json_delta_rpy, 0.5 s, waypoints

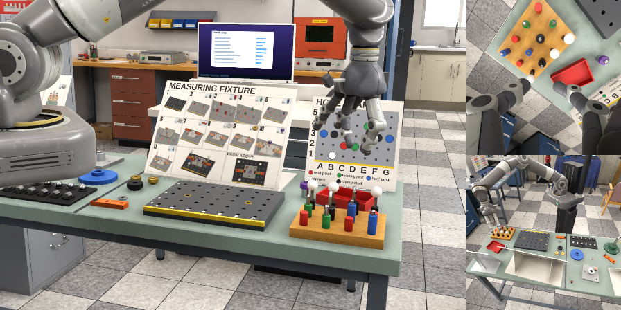R 739 -63 173, -1 0 -100, 10 99 0, 37, tips 0 -34 176, 30 125 157, 0 27 178, -30 125 157. Base. Camera -22 -921 440, 45 86 -26, 89 -46 1

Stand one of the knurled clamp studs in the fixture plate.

{"arm": {"position": {"x": -1.5, "y": -0.7, "z": -69.0}, "rotation": {"roll": 0.1, "pitch": -0.5, "yaw": 0.0}, "grip": 0.21, "thumb": {"thumb_x": 0.0, "thumb_y": 4.4, "thumb_z": -0.4}, "index": {"index_x": 0.0, "index_y": 0.2, "index_z": 0.3}, "middle": {"middle_x": 0.0, "middle_y": 0.4, "middle_z": 0.6}, "ring": {"ring_x": 0.0, "ring_y": 0.2, "ring_z": 0.3}}, "base": {"forward": 0.2, "left": 0.0, "turn_left": 0.0}}
